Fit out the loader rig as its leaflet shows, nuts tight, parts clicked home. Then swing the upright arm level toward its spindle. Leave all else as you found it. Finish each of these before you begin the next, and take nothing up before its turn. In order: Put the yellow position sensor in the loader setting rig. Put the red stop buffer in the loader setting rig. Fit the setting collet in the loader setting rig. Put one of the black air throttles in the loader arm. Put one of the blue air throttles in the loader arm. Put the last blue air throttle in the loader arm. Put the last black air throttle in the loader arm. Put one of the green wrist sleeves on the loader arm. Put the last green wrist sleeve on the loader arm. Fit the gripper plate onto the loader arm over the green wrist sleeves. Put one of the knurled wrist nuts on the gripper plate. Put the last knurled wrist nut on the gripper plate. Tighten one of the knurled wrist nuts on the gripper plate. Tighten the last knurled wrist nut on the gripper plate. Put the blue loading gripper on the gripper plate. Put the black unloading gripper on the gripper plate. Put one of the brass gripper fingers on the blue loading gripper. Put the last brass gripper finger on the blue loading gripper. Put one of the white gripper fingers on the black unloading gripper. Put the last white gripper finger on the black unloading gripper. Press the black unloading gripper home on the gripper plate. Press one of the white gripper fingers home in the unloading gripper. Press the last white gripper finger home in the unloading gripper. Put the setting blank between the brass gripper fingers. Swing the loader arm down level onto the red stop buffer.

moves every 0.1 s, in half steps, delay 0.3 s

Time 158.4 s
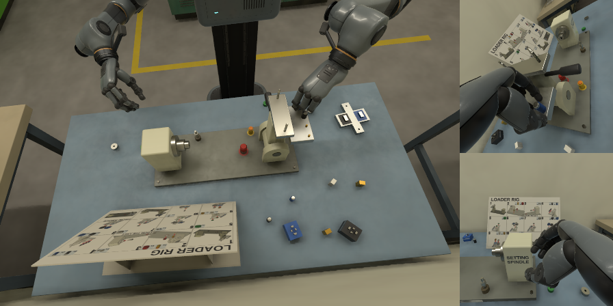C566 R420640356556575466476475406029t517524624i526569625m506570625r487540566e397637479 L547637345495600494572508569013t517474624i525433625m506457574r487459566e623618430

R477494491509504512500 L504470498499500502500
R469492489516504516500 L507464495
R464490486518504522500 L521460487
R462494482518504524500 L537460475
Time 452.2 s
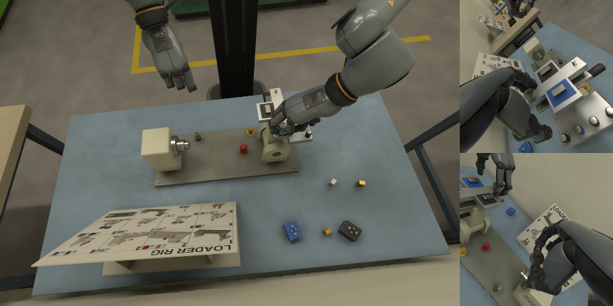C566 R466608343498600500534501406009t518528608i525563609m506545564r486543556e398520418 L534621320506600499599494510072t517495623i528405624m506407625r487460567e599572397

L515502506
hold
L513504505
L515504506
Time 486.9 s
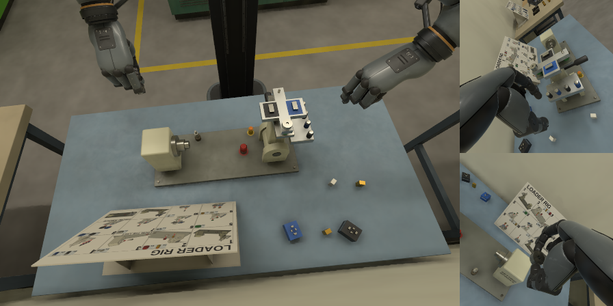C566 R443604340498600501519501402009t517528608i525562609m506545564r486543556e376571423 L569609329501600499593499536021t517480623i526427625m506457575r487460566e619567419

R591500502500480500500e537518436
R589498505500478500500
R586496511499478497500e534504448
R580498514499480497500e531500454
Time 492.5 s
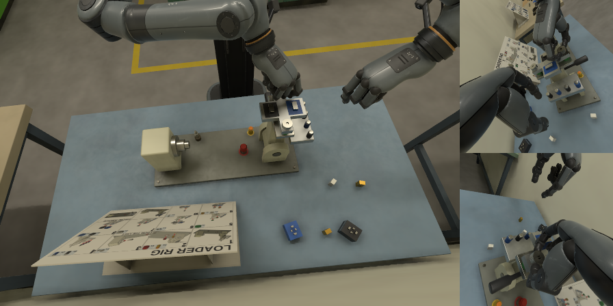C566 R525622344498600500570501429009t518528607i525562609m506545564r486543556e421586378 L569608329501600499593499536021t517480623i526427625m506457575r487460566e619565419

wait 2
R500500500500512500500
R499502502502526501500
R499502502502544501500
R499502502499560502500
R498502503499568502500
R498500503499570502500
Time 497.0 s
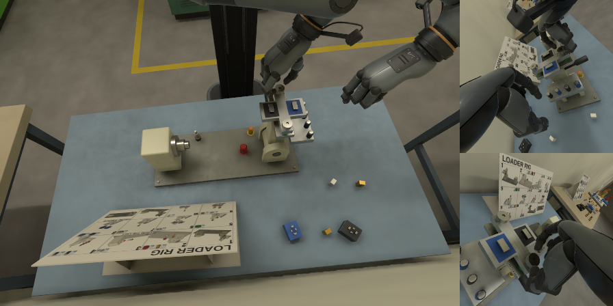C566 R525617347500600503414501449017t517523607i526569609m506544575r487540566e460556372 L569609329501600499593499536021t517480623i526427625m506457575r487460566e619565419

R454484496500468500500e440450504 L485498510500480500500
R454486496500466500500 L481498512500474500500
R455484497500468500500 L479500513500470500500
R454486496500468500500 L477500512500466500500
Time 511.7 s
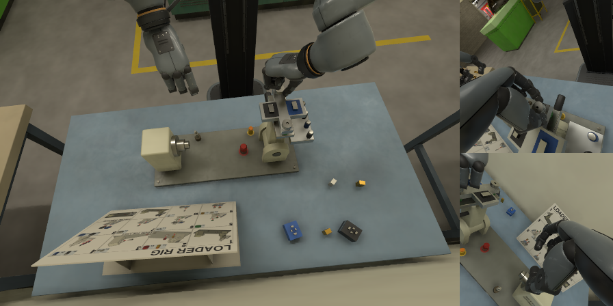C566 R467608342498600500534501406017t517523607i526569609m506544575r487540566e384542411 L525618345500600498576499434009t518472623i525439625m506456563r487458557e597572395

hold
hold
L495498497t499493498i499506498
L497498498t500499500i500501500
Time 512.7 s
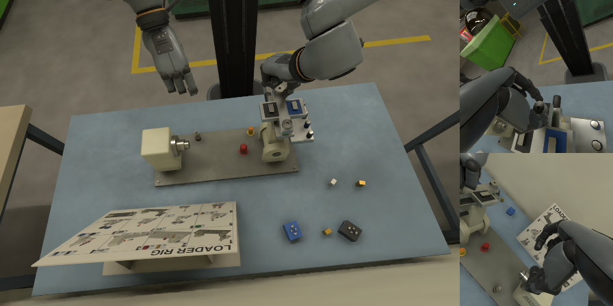C566 R466608342498600500534501406017t517523607i526569609m506544575r487540566e384542411 L524617345500600499570499428013t518476624i525436625m506456563r487458557e594572393

L506498501499402502500t499502500m500500508r500502506
L504500500499400502500m500500507r500501505
L503500499499402502500m500500505r500501504e550470557
R497500501 L500500500499406502500m500500503r500500503
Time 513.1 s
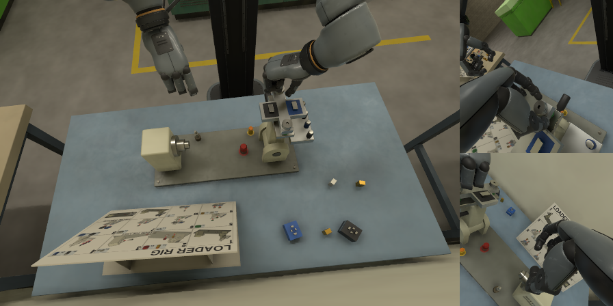C566 R467608342498600500534501406017t517523607i526569609m506544575r487540566e384542411 L525617344502600499598498481021t518480624i526428625m506456569r487459562e606570403

L499500502499410502500
Re500500500 L501500503499410502500e520514530
L502500504497406501500
L502500501497402501500
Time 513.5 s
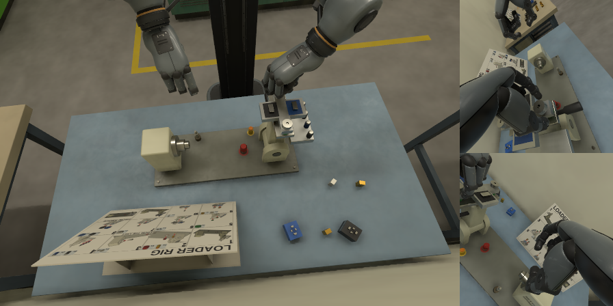C566 R467608342498600500534501406017t517523607i526569609m506544575r487540566e384542411 L526618344502600500587498549021t517479624i526428625m506456574r487460566e615565413

L500500500497402501500
L499500502498400499500
L501500503500400500500
L501500503498400499500e442522436
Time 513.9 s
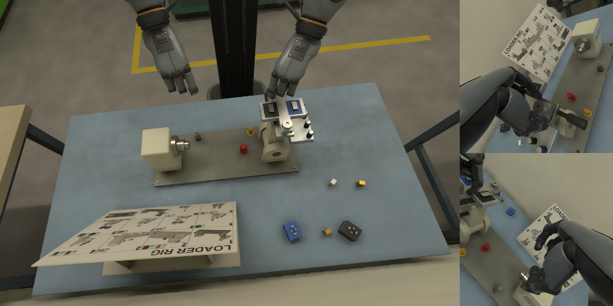C566 R467608342498600500534501406017t517523607i526569609m506544575r487540566e384542411 L527617344501600501542499591021t517479624i526428625m506456574r487460566e616569415

L501500503499416497500
L499498502499436497500
L500498500499462497500e468504472
L502500501499484497500
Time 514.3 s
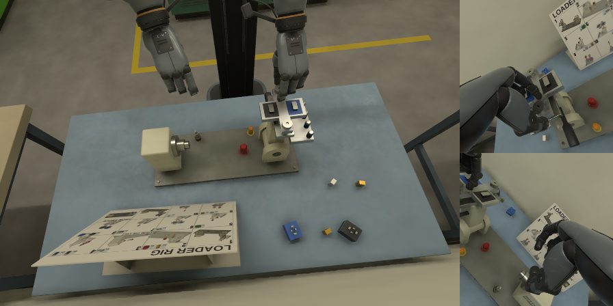C566 R467608342498600500534501406017t517523607i526569609m506544575r487540566e384542411 L527618345499600501465499594021t517479624i526428625m506456574r487460566e605577402

L502500501501496498500
hold
Lt500499500i500502500
Lt500495500i500506500
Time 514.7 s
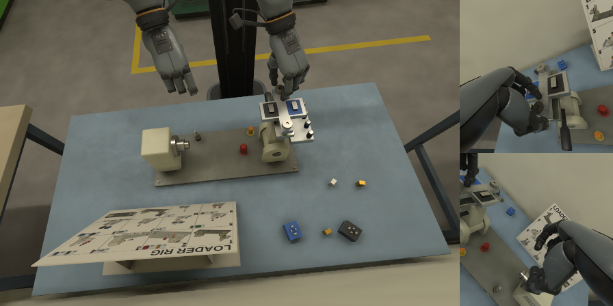C566 R467608342498600500534501406017t517523607i526569609m506544575r487540566e384542411 L527617345500600500449500586021t517479624i526428625m506456574r487460566e600577398

hold
R500500500 Lt499495500i499506500
Lt499496500i499506500
Lt500496500i500506500
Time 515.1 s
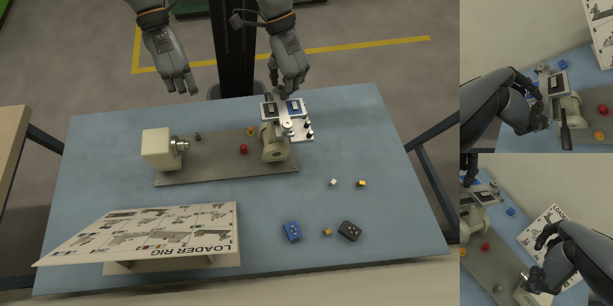C566 R466608342498600500534501406017t517523607i526569609m506544575r487540566e384542411 L527617345500600501449500586015t517476624i525433625m506456574r487460566e600577398

Lt500499500i500503500
Lt501495499i500506498
Lt501491497i499510496m500500497r500500497
Lt501488496i499512495
Lt501488497m500500497r500500497
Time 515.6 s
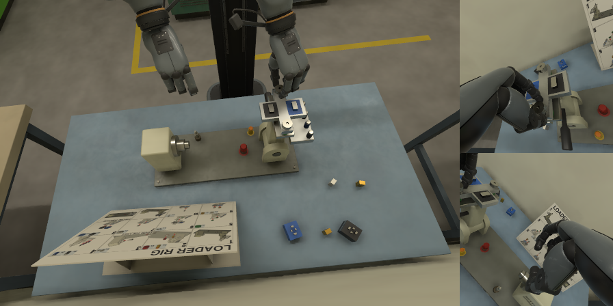C566 R467608342498600500534501406017t517523607i526569609m506544575r487540566e384542411 L527617345500600501449500586010t517473624i525438625m506456574r487460566e600577398

L499498502500514500500t502488497i499512496m500500497r500500497
L500498500500532500500m500500497r500500497
L500498500500554500500m500500497r500500497
L500498500500574500500
L500498500500586500500m500500497r500499497e555472557
L500498500499588502500
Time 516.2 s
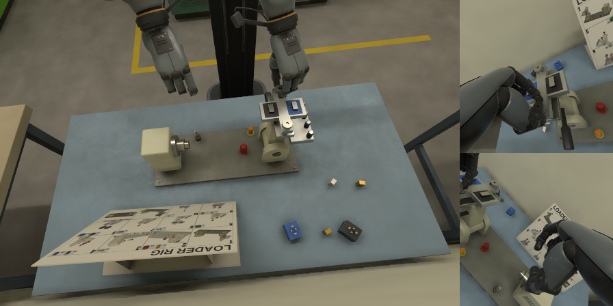C566 R466608342498600500534501406017t517523607i526569609m506544575r487540566e384542411 L527618345501600501464499593009t516472623i525438625m506456569r487460561e605576402

L500500500499588502500
L500500500502588501500m500499498r500499499
L500498500502588501500
L500500500501588503500
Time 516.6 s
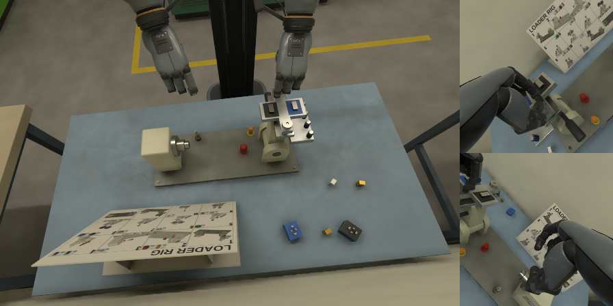C566 R466608342498600500534501406017t517523607i526569609m506544575r487540566e384541411 L527618345502600500526499597009t516472623i525438625m506456566r487459558e615570413

L500500500500586500500
L500500500500586500500
L500500500502588501500
L500498500502590501500
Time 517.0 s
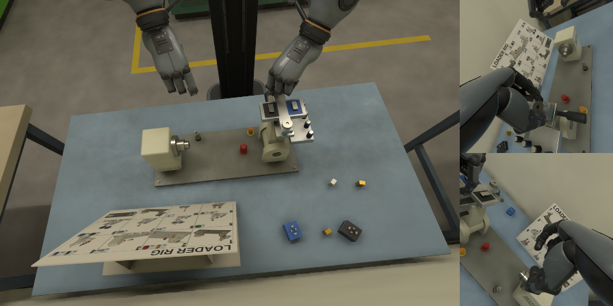C566 R466608342498600500534501406017t517523607i526569609m506544575r487540566e384541411 L527618344502600500580499561009t516472623i525438625m506455564r487458557e616565414

L499498502502590501500
L499498502503588499500
L499500502501588498500
L498498503501588498500e437504445
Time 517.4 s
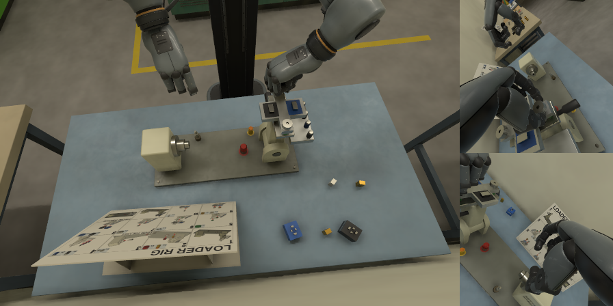C566 R466608342498600500534500406017t517523607i526569609m506544575r487540566e384541411 L526617344501600498600499508009t516472623i525438625m506455564r487458557e611567408

L500498504501576498500
L499500502501558498500
L501500503501534498500
L501498503501514498500
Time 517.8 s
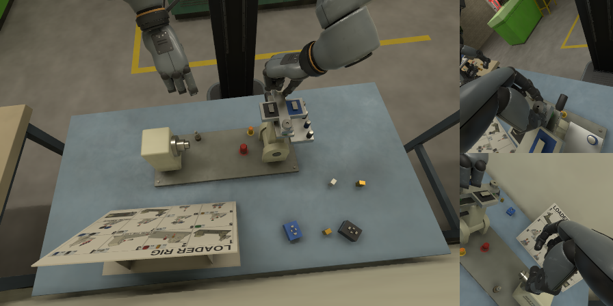C566 R467608342498600500534501406017t517523607i526569609m506544575r487540566e384542411 L525617345500600498580499440009t516472623i525438625m506455564r487458557e597571395

hold
hold
L497500501t501493499i499508498m500500499
Lt500498500i500502500m500500499
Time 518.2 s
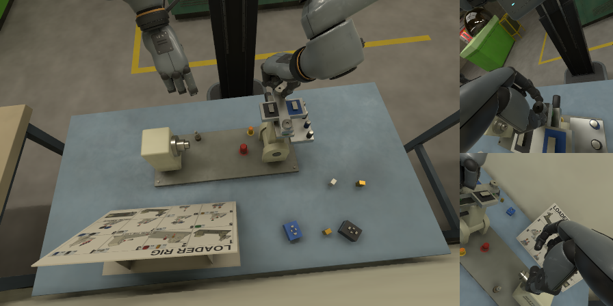C566 R466608342498600500534501406017t517523607i526569609m506544575r487540566e384542411 L525617345500600499565499424009t516472623i525438625m506455564r487458557e593571392

L498500499t500501500i500499500m500500501
L498500499500496500500i500498500m500500501
L498500499500478500500t500501500i500498500
L499500497500458500500t500502500i500497500
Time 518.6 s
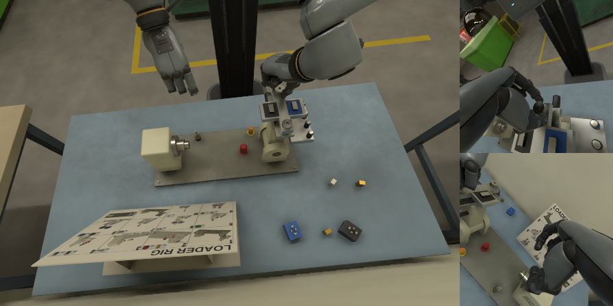C566 R467608342498600500534501406017t517523607i526569609m506544575r487540566e384542411 L525617345500600499565499424011t516474624i525438625m506455564r487458557e593571392

L503500499500432500500t501506500i501492500m500501502r500501502e552492537
L504500500499412502500m500501505r500501505
L504498500499402502500t501503500m500501507r500502506
L503498499499400502500m500500506r500501506
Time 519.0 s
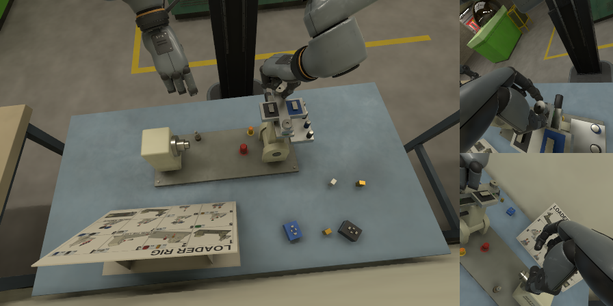C566 R466608342498600500534501406017t517523607i526569609m506544575r487540566e384542411 L524618344501600499580499440014t516476623i525434625m506455565r487458557e599571396

L503500499499402502500m500500505r500500504e550470557
Re503496499 L502500501499406502500r500500503
L502498501499408502500m500500502e532480541
Re501494498 L501498503499408502500e520516530
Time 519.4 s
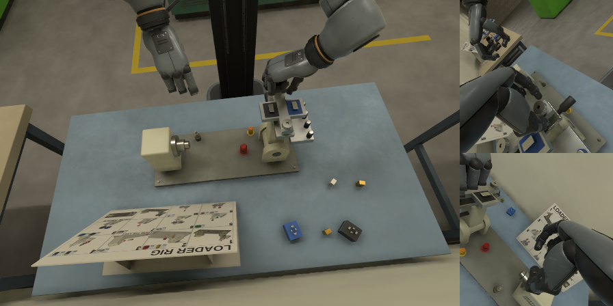C566 R467608342498600500534501406017t517523607i526569609m506544575r487540566e384543411 L526618344502600499600498508021t517480623i526428625m506456572r487460564e612566409

L502502504499406502500
L502500501497404501500
L500500500498402499500
L499500502498400499500
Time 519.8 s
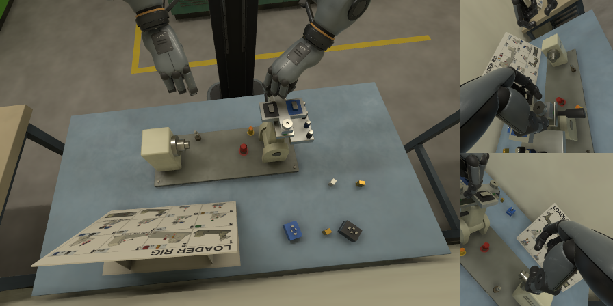C566 R467608342498600500534501406017t517523607i526569609m506544575r487540566e384541411 L527618344501600501571498570021t517480623i526428625m506456575r487460566e616567415

L502500501498400499500
L501500503498400499500e442522436
L501500503499414497500
L499498502499434497500e448508454
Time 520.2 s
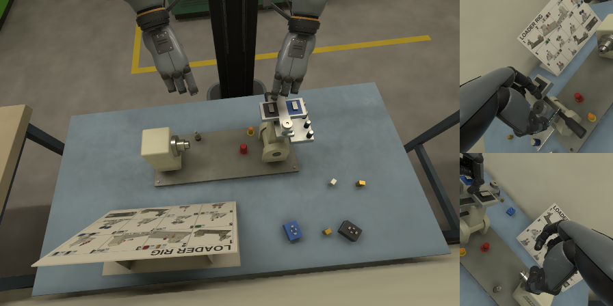C566 R466608342498600500534501406017t517523607i526569609m506544575r487540566e384541411 L527617345500600501506499600021t517480623i526428625m506456575r487460566e610574408

L499498502501460498500
hold
hold
hold
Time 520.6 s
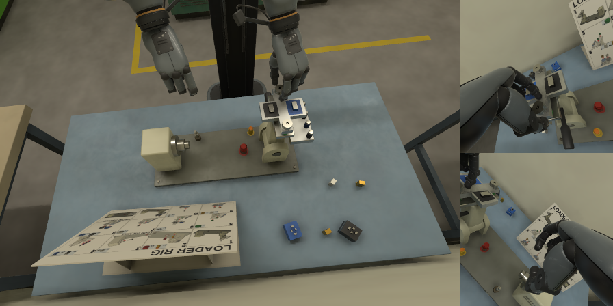C566 R466608342498600500534500406017t517523607i526569609m506544575r487540566e384541411 L527617345499600500451499587021t517480623i526428625m506456575r487460566e601576399

Lt500499500i500502500
Lt500495500i500506500
hold
Lt500496500i500506500
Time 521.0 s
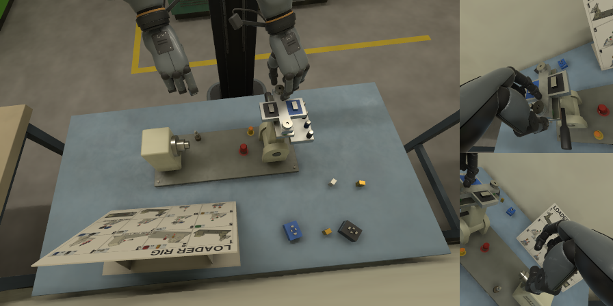C566 R467608342498600500534501406017t517523607i526569609m506544575r487540566e384541411 L527617346500600501448499586021t517480623i526428625m506456575r487460566e600577398

Lt500496500i500506500
Lt500496500i500506500
Lt500496500i500501499
Lt500499500i500504499
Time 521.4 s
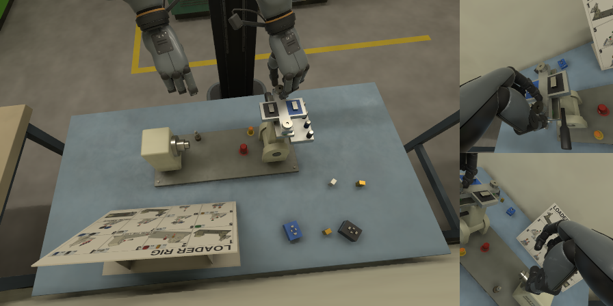C566 R467608342498600500534501406017t517523607i526569609m506544575r487540566e384541411 L527617346500600501449499586013t517475623i525435625m506456575r487460566e600577398

Lt500495499i499509498m500500499r500500499
Lt501491497i499513496m500500497r500500497
Lt501489497i499514495
L500500500500512500500m500500497r500500497
L502500501500532500500m500500497r500500497
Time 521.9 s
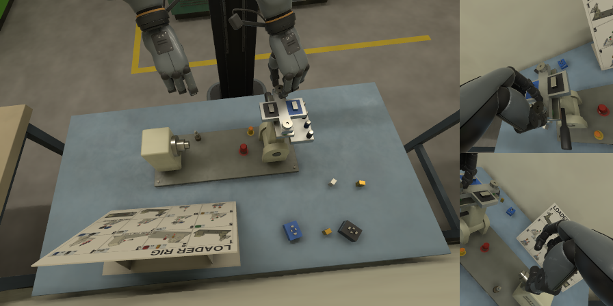C566 R466608342498600500534501406017t517523607i526569609m506544575r487540566e384541411 L527617346500600501449499586010t517473624i525436626m506456574r487460566e600577398

L502500501500554500500m500500497r500500497
L502500501500574500500m500500497r500500497
L502500501500586500500e556472555
L503500499500590500500m500500497r500499497
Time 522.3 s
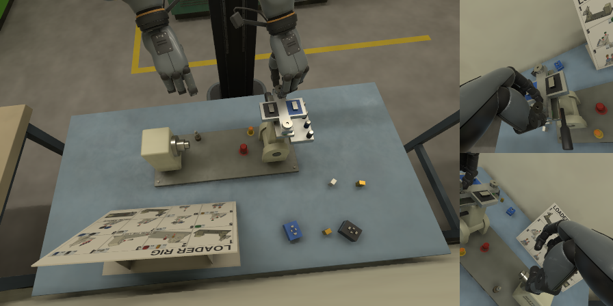C566 R466608342498600500534501406017t517523607i526569609m506544575r487540566e384541411 L527617345500600501463499593009t516472623i525438625m506456570r487460562e605575402

L503500499499588502500
L503500499499588502500m500500497
L501500498500588500500m500499498r500499499
L501500498500588500500
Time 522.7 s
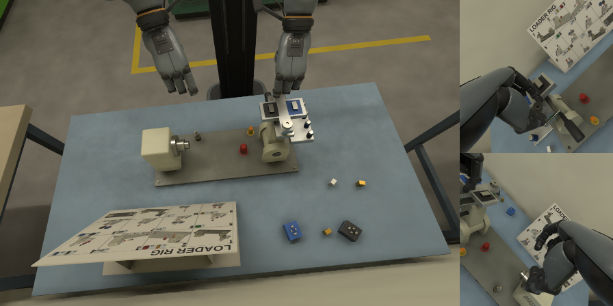C566 R466608342498600500534501406017t517523607i526569609m506544575r487540566e384542411 L527617345502600501525499597009t516472623i525438625m506456567r487459558e615570413

L502500497502588501500
L502500497502588501500
L501500498499588502500
L501498498499588502500
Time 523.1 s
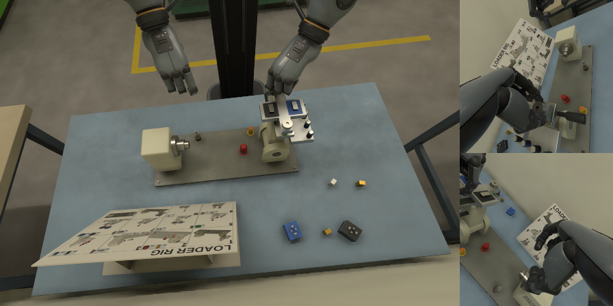C566 R466608342498600500534500406017t517523607i526569609m506544575r487540566e384542411 L526618344502600500579498561009t516472623i525438625m506455564r487458557e616565414

L501498498502588501500e459516451
L498500499503588499500
L498500499501590498500
L499500502500588500500
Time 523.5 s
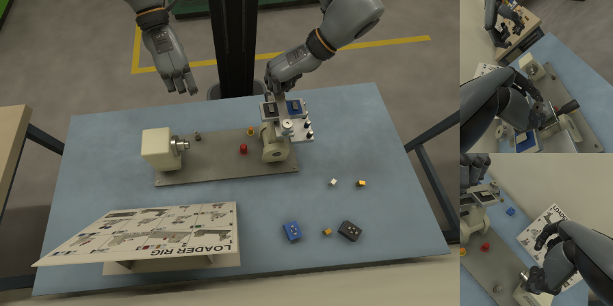C566 R467608342498600500534500406017t517523607i526569609m506544575r487540566e384541411 L526617345501600498600499501009t517472623i525438625m506455564r487458557e609568406

L499500502500576500500
L497498501501558498500e455496467
L498498499501536498500
hold
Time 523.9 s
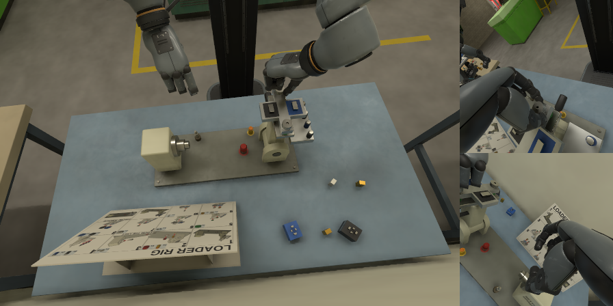C566 R467608342498600500534501406017t517523607i526569609m506544575r487540566e384541411 L525618345500600498580499440009t517472623i525439625m506455564r487458557e597571395

hold
hold
Lt501493498i499507498r500499500
L496500500t500498500i500502500r500499500
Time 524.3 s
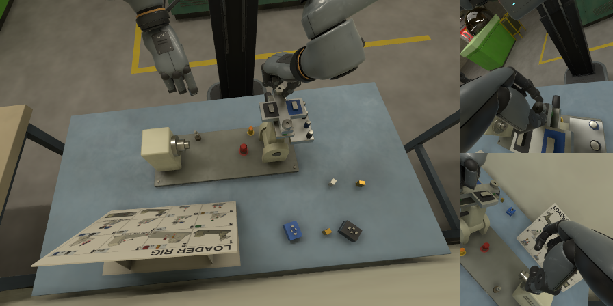C566 R467608342498600500534500406017t517523607i526569609m506544575r487540566e384541411 L525617345500600499566499425009t517472623i525439625m506455564r487458557e594570392

Lt500501500i500499500r500501500
L497498498500498500500t500501500i500499500r500501500
L497500498500480500500t500501500i500498500
L498500499500458500500t500502500i500498500
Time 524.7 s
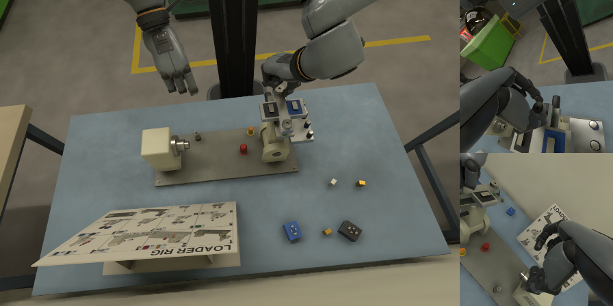C566 R467608342498600500534501406017t517523607i526569609m506544575r487540566e384541411 L525617345500600499566499425011t517474624i525438625m506455564r486457557e593570392

L503500499500432500500t500506500i501492500m500501503r500500502
L505498499500412500500t500507500m500500506r500501505e565488551
L504500500499404502500t500503500m500501507r500502506
L503500499499400502500m500500506r500501506
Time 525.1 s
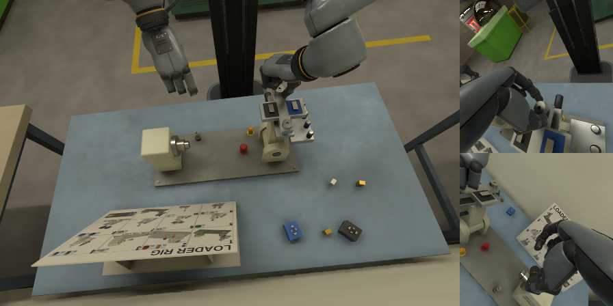C566 R466608342498600500534501406017t517523607i526569609m506544575r487540566e384541411 L524617344501600499581499441014t517476624i525435625m506455564r487458557e599570397

L502500501499404502500t500498500m500500505r500500505
L502500501499406502500
L502500501499408502500
Re501500498 L501500503500410500500e518506529
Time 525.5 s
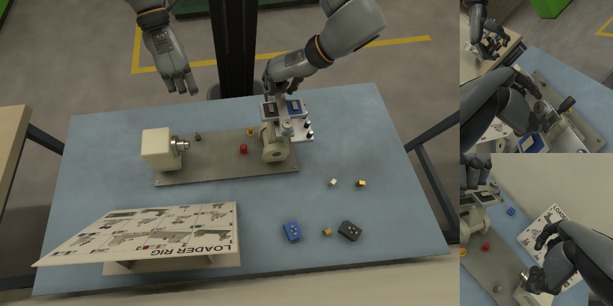C566 R467608342498600500534501406017t517523607i526569609m506544575r487540566e384542411 L526617344501600499600499509022t517480624i526428625m506456572r487460564e612566409

L502500504498408499500
L502500501497402501500
L502500501497400501500
L500500500498400499500
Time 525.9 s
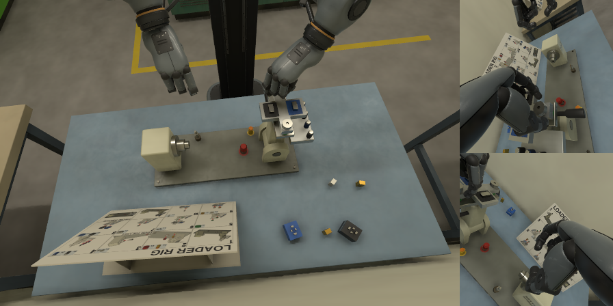C566 R467608342498600500534501406017t517523607i526569609m506544575r487540566e384542411 L527617344502600501572498570020t517479624i526428625m506456574r487460566e616566415

L500500500498402499500
L499500502498400499500e442520436
L501500503499416497500
L501500503499436497500
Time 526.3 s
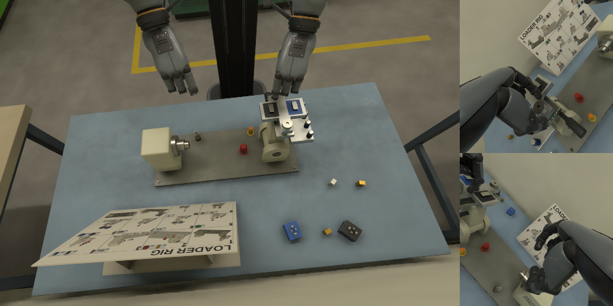C566 R467608342498600500534501406017t517523607i526569609m506544575r487540566e384542411 L527617345500600501506499600020t517479624i526428625m506456575r487460566e610573408

L501500503501460498500e468506472
hold
hold
L500500500499500497500
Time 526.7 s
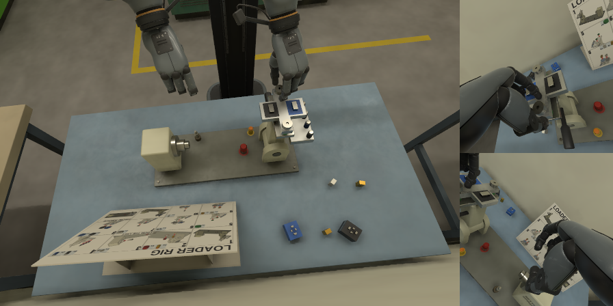C566 R466608342498600500534501406017t517523607i526569609m506544575r487540566e384541411 L527617346499600501455499589020t517479624i526428625m506456575r487460566e602576400

L500500500
Lt500499500i500502500
Lt500495500i499506500
hold
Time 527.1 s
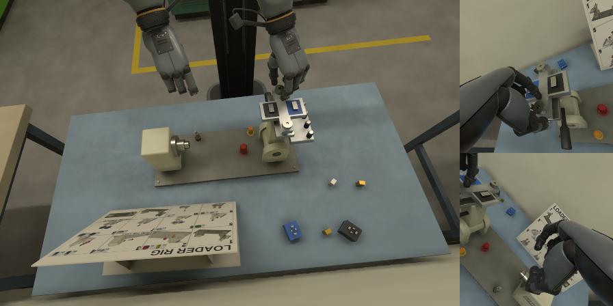C566 R467608342498600500534501406017t517523607i526569609m506544575r487540566e384541411 L527617346500600501449500586020t517479624i526428625m506456575r487460566e600575398

Lt500495500i500506500
Lt500496500i500506500
Lt500496500i500506500
Lt500499500i500503499
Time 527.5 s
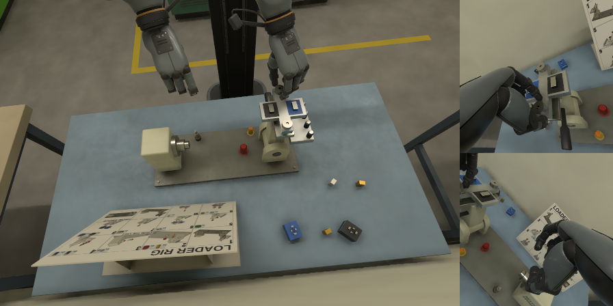C566 R467608342498600500534501406017t517523607i526569609m506544575r487540566e384541411 L527617346501600501449500586013t517475624i525433625m506456575r487460566e600575398

Lt501495499i500506498m500500499r500500499
Lt501490497i499510496m500500497r500500497
Lt501489497i499512496
Lt501488497i499513496m500500497r500500497
L500498500500514500500m500500497r500500497
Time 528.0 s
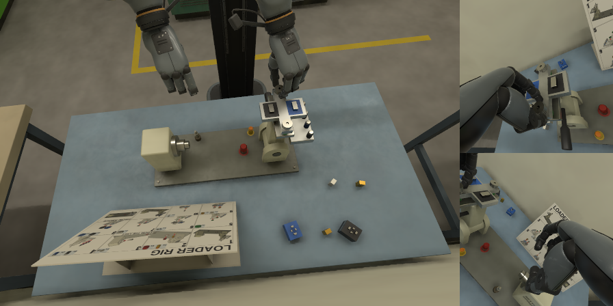C566 R467608342498600500534501406017t517523607i526569609m506544575r487540566e384541411 L527617346501600501449500586009t517472624i525437625m506456573r487460565e600575398

L500498500500532500500m500500497
L502498501500554500500m500500497r500500497
L503500499502574501500
L500500500502586501500t503488497m500500497r500499497
L500498500499588502500e549470556
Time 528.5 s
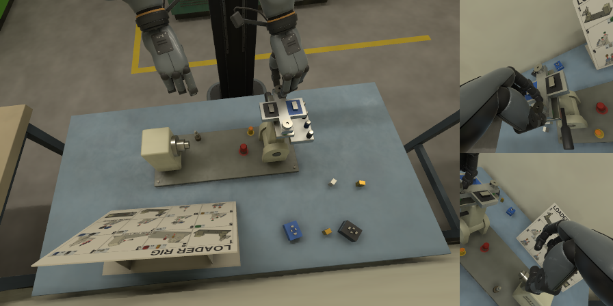C566 R466608342498600500534501406017t517523607i526569609m506544575r487540566e384541411 L527617345501600501464500593009t516472623i525438625m506456569r487460561e605574402

L500500500499588502500m500500497r500499498
L500500500500588500500
L500498500502588501500
L500500500501588503500m500499499r500499499
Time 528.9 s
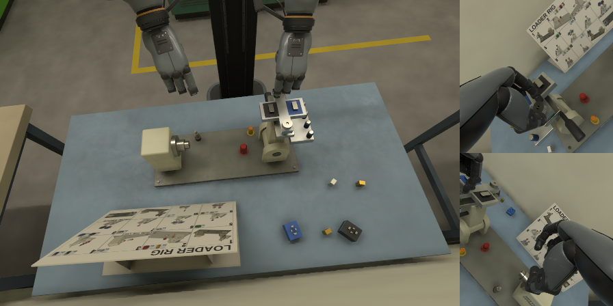C566 R467608342498600500534501406017t517523607i526569609m506544575r487540566e384541411 L527617345502600500525499597009t517472623i525437625m506456566r487459558e615568413

L500500500501588503500
L500500500500588500500
L498500499500588500500
L497500501502590501500
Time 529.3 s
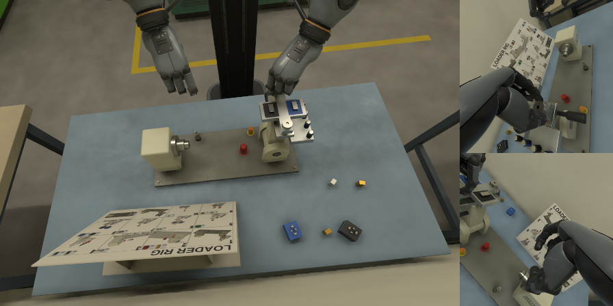C566 R466608342498600500534501406017t517523607i526569609m506544575r487540566e384541411 L527618344502600499579499561009t517472623i525437625m506455564r486458557e616563414

L499500502502590501500
L498500503503588499500
L498500503501588498500
L498498503501588498500e437508445
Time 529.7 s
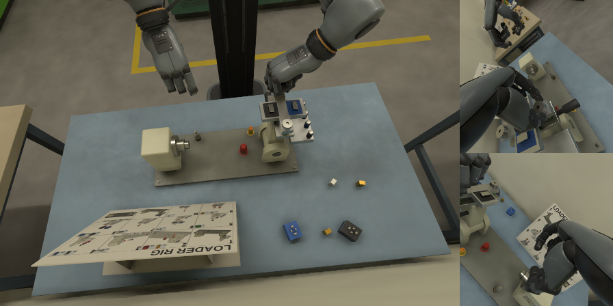C566 R466608342498600500534500406017t517523607i526569609m506544575r487540566e384541411 L526617344501600498600499500009t517472623i525437625m506455563r486457556e609567405

L498498503501576498500
L498498503501558498500
L500498504500534500500
hold
